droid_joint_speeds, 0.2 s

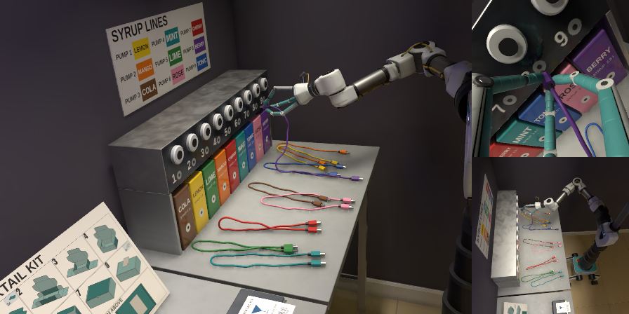R joints 106 68 -118 113 16 -47 -105, 764 -365 1116, 91 -8 -40, -41 -21 -89, 11, tips 0 -17 198, 8 5 198, -8 4 198. Torso joints 357. Base. Camera 143 1255 1681, 40 -82 -41, -91 -39 -10

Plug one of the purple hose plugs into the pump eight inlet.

[-0.04, -0.08, 0.03, -0.16, -0.02, 0.10, 0.04, 0.86, 0.000, 0.000, 0.000, 0.000, 0.000, 0.000, 0.000, 0.000, 0.000, 0.000, 0.000, 0.000, 0.00]
